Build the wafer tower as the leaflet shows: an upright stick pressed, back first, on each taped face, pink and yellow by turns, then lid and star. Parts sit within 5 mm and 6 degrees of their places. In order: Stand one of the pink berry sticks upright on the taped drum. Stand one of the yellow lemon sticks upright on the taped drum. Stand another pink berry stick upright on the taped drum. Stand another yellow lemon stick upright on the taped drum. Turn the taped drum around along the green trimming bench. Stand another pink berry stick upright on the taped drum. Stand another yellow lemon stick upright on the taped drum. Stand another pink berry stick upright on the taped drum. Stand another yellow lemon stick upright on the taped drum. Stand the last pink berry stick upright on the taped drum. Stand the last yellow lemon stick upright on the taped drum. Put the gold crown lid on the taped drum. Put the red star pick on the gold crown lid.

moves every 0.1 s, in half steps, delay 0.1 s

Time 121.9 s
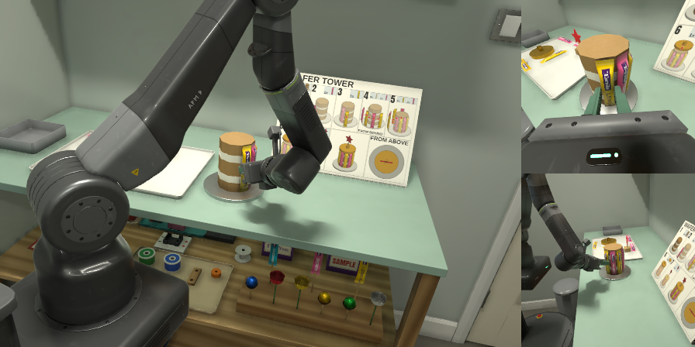C528 R503623481456541580587499549024e503509418

R494500506
R494500502
R496502502
hold
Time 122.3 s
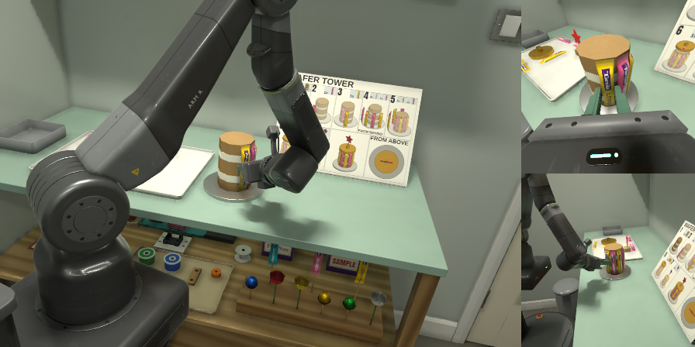C528 R503624482456541580587499549024e503509419

R496502500
R496502500
R496504500
R496504502
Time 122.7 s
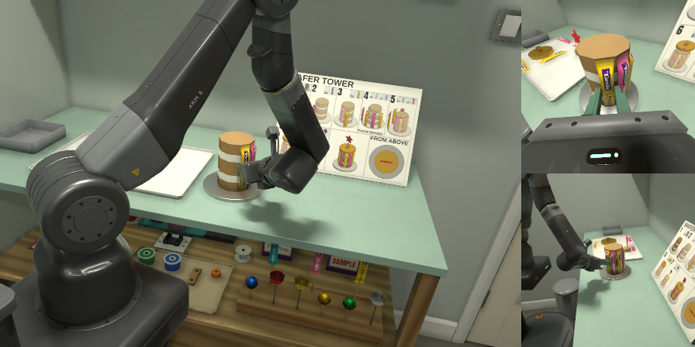C528 R503624482456541580587499549024e504510419

R496502502498500500514
R494502502498500498507
hold
hold
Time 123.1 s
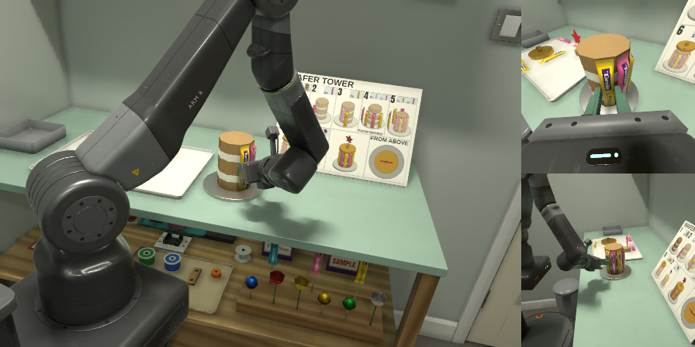C528 R502624483456541580587499549024e503510419

hold
R496500500
hold
hold
R502496494
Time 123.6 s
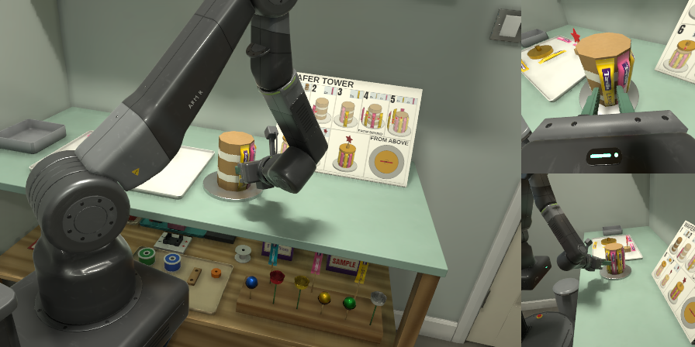C528 R502624483456542580587499549031e503510420

R506494490
R511492483
R513490477498502502500
R509486474494506506500
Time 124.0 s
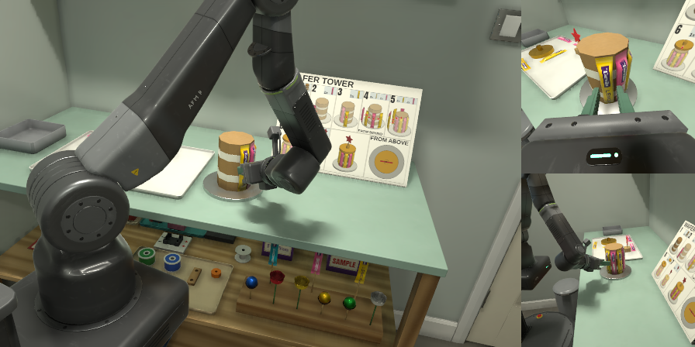C528 R504623480456542580588500548031e504509417

R501484474491508512470
R487478475487510519500
R475474475483510523500
R457472476481508527500
